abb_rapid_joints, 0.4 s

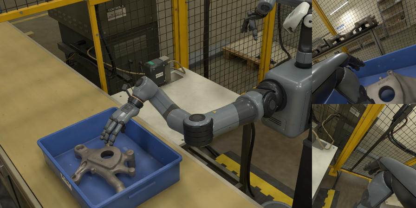R joints 90 95 -69 103 -98 78 -129, 560 -300 291, 0 0 -100, 94 -34 0, 96, tips 17 -13 122, 29 106 123, 6 107 125, -18 107 121. L joints -16 94 7 112 41 -107 128, 423 636 190, 10 36 -93, 34 -89 -30, 96, tips 17 13 122, 29 -106 123, 6 -107 125, -18 -107 121. Torso joints 579. Camera -650 1176 1068, 69 -48 -53, -60 -79 -7
T_ROB_R: MoveAbsJ [89.9,94.5,-68.9,103.4,-97.9,78.1,-128.8], vmax, fine, tool0;
T_ROB_R: g_MoveTo 96.0;
T_ROB_R: Set_thumb [16.9,-12.6,122.0];
T_ROB_R: Set_index [29.1,106.0,123.5];
T_ROB_R: Set_middle [5.6,106.9,124.6];
T_ROB_R: Set_ring [-18.0,106.8,121.1];
T_ROB_L: MoveAbsJ [-15.5,93.6,7.2,112.3,40.6,-107.0,127.9], vmax, fine, tool0;
T_ROB_L: g_MoveTo 96.0;
T_ROB_L: Set_thumb [16.9,12.7,121.9];
T_ROB_L: Set_index [29.1,-106.0,123.5];
T_ROB_L: Set_middle [5.6,-106.9,124.6];
T_ROB_L: Set_ring [-18.0,-107.0,121.0];
Set_torso [578.8];

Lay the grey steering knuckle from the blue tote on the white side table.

T_ROB_R: MoveAbsJ [91.4,94.7,-70.7,103.3,-97.6,77.8,-128.8], vmax, fine, tool0;
T_ROB_L: MoveAbsJ [-26.2,87.5,16.2,108.9,33.8,-101.3,122.5], vmax, fine, tool0;
